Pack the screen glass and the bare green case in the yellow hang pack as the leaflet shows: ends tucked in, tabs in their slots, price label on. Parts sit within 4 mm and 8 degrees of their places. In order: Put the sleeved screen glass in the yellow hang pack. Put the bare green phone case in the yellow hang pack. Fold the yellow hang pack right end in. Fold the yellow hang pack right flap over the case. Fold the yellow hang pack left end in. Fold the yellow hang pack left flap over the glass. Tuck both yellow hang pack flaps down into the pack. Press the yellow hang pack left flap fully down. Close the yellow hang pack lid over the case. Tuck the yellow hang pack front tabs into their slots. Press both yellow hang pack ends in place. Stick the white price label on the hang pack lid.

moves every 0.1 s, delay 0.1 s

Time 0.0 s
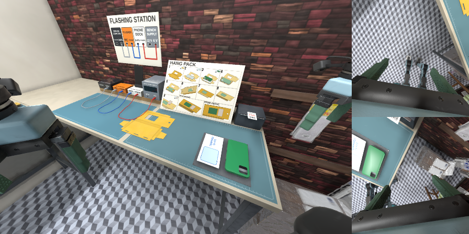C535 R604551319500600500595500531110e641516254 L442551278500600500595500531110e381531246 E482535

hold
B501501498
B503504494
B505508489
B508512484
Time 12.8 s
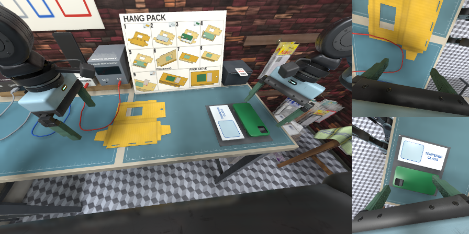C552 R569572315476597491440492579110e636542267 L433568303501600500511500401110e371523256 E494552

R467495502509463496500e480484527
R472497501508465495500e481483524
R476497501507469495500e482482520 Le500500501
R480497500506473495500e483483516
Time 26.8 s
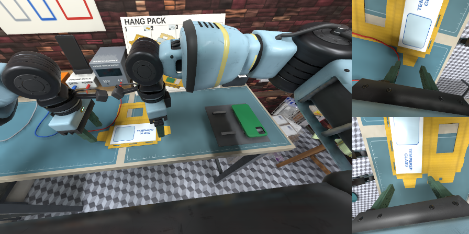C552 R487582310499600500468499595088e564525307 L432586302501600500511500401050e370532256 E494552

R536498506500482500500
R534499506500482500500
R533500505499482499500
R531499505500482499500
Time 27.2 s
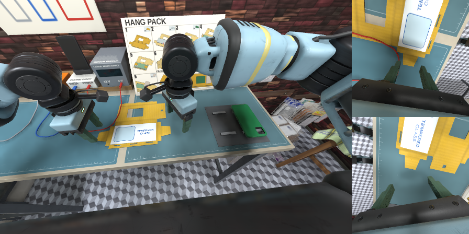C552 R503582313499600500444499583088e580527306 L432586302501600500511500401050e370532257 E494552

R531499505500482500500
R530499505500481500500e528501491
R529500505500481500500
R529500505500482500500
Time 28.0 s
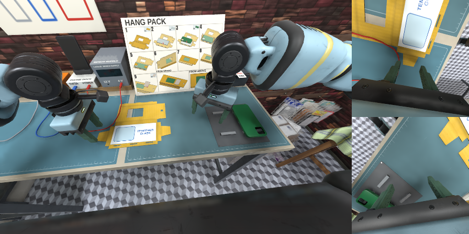C552 R530582318500600500409500541088e604530298 L432586302501600500511500401050e370532256 E494552

R535500505500482500500
R536500506500482500500
R539500507500483499500
R544502507500485499500
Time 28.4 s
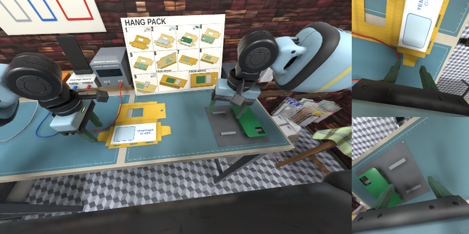C552 R545581320499600500401499514088e616532290 L432586302501600500511500401050e370532256 E494552

R546505506500487500500
R540508506500489500500e522502476
R531510505500491500500 Le501504502
R519512503500494500500 Le500507502
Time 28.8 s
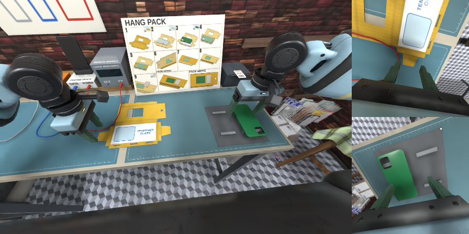C552 R564585323500600500400500494088e627536280 L432588303501600500511500401050e370533257 E494552

R510515501e505507496
R503506501 Le500502501
hold
R500499500
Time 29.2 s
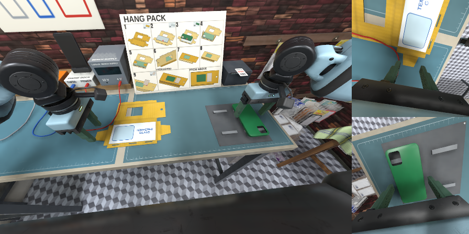C552 R570585323500600500401500489088e630533276 L432584302501600500511500401050e370531256 E494552

hold
R500501500
hold
R500501500
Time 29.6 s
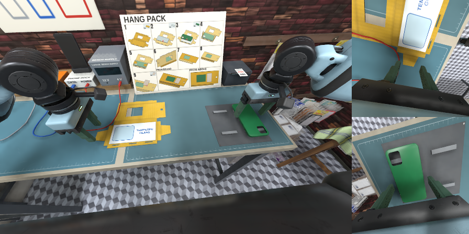C552 R570586323500600500401500489088e630534276 L432584302501600500511500401050e370531256 E494552

R501503500
R501505501
R501507501
R501507501
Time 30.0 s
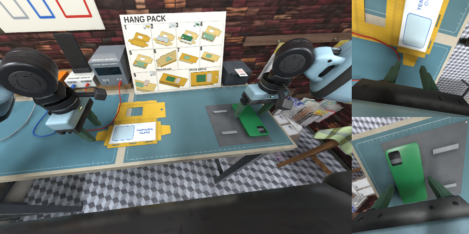C552 R570587324500600500401500489088e630534276 L432584302501600500511500401050e370531256 E494552

R501506501
hold
R500501500
hold
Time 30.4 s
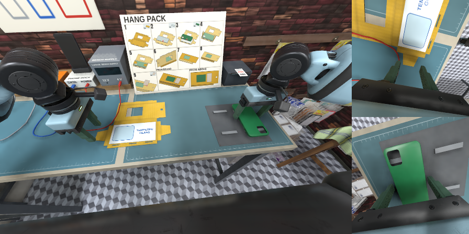C552 R570589324500600500401500489088e631535276 L432584302501600500511500401050e370531256 E494552

hold
R500500500500500500497
R500500500500500500497
R500500500500500500497
R500500500500500500497
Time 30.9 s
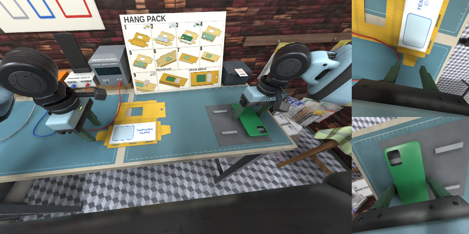C552 R570589324500600500401500489083e631535276 L432584302501600500511500401050e370531256 E494552

R500500500500500500497
R500500500500500500497
R500500500500500500497
R500500500500500500497
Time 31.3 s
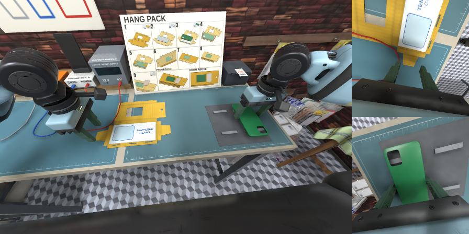C552 R570589324500600500401500489078e631535276 L432584302501600500511500401050e370531256 E494552

R500500500500500500497
R501500500500500500497
R501500500500500500497
R501500500500500499497
R501500500500500499497
R501500500500500500497
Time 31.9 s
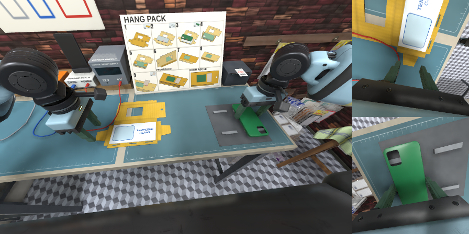C552 R570589324500600500401500489076e631535276 L432584302501600500511500401050e370531256 E494552

R501500500500500500497
R501500500500500500497
R501500500500500500497
R500494500500500500497
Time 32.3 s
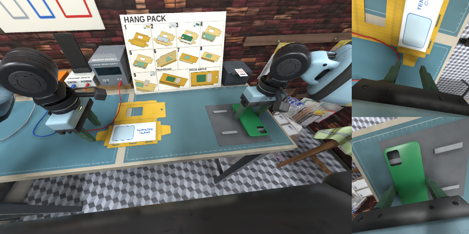C552 R570589324500600500401500489076e631535276 L432584302501600500511500401050e370531256 E494552

R499484500500500499497
R492480499500504500500
R483483497500511500500
R474488495500516500497
